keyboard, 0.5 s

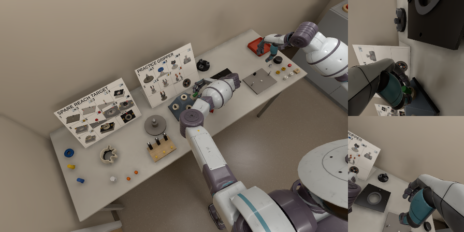R 505 815 793, 0 100 0, -38 0 93, 45, tips 21 25 153, 34 91 155, 9 91 154. L 133 1071 704, -73 55 -41, 43 -10 -90, 25, tips 20 -34 153, 33 -75 154, 8 -82 154. Base. Camera 1142, -3 90 44, 100 3 0

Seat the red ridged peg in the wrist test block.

R> a11 f6 s8 q1 L> d24 r40 w2 e2 l4 z20 thumb 0 3 0 index 0 -7 1 middle 1 -2 0
